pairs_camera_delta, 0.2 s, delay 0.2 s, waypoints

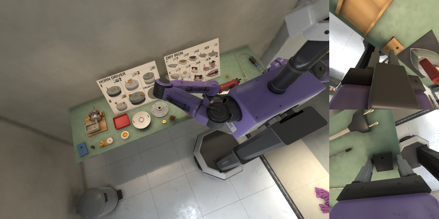R 769 -207 1234, 9 43 90, 20 88 -43, 67. L 306 -43 1141, 9 43 90, 60 -75 29, 29. Base. Camera 1108, -9 -42 -90

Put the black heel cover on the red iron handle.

R: position x=+0 y=+0 z=+0 rotation rx=+0.0 ry=-0.3 rz=-0.5 grip=-30 | L: position x=+0 y=+1 z=+0 rotation rx=+0.0 ry=+0.1 rz=-0.1 | base forward=+0 left=+0 turn_left=-0.1
